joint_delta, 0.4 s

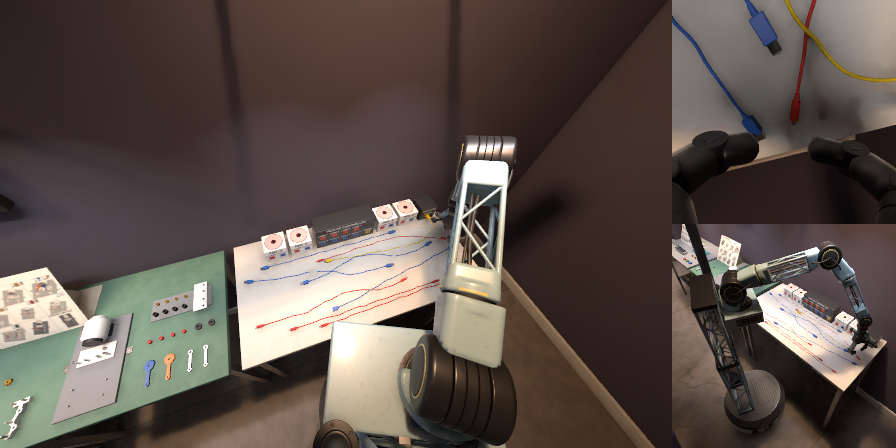R joints 12 70 -12 81 6 24 -25, 776 -308 980, 5 -17 -98, 100 6 4, 40, tips 0 -33 158, 30 125 157, 0 31 160, -30 125 157. Torso joints 849. Base. Head 6 53. Camera 14 211 1992, 60 6 -80, 10 -100 0

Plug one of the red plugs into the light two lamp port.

R479565471420540540561501t500500501i500500500m500500500r500500500 T499
